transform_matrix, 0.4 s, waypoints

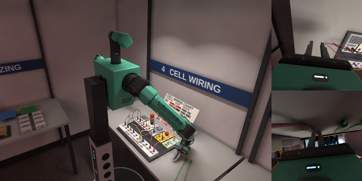R 327 -385 15, -81 -16 -57, 19 -98 0, 11. L 443 449 192, 0 0 -100, 0 -100 0, 27. Base. Camera -508 -1103 1089, 50 76 -42, 83 -55 -1
right matrix: 0.558 0.194 -0.807 0.327 0.115 -0.981 -0.157 -0.385 -0.822 -0.005 -0.569 0.015; gripper: 0.011
left matrix: 1.000 0.001 0.000 0.443 0.001 -1.000 0.000 0.449 0.000 0.000 -1.000 0.192; gripper: 0.027
base: 0.000 0.000 0.000

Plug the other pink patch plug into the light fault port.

right matrix: 0.558 0.194 -0.807 0.333 0.114 -0.981 -0.157 -0.374 -0.822 -0.005 -0.569 0.044; gripper: 0.000
left matrix: 1.000 0.001 0.000 0.444 0.001 -1.000 0.000 0.449 0.000 0.000 -1.000 0.191
